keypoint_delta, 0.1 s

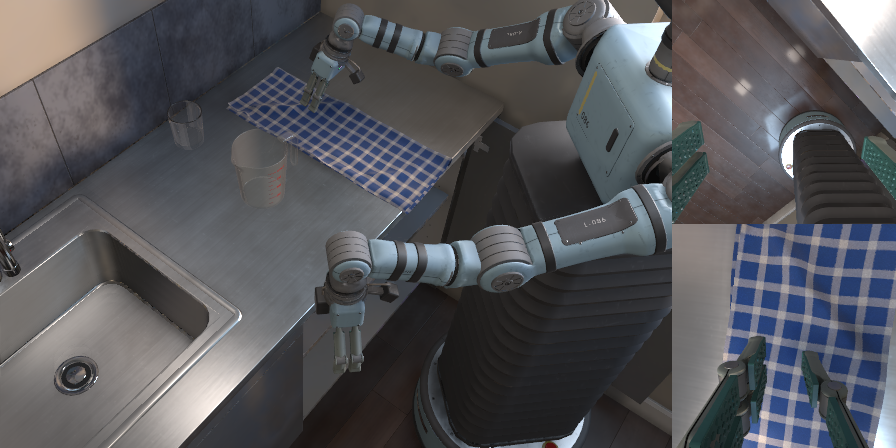R -9 1089 1254, -30 95 3, 49 13 86, 30. L 50 1035 581, 0 100 0, -12 0 99, 120. Camera 2090, 3 78 62, 100 -4 0

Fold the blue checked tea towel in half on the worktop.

R522546498492498505489497506 L500500500500500500500499500
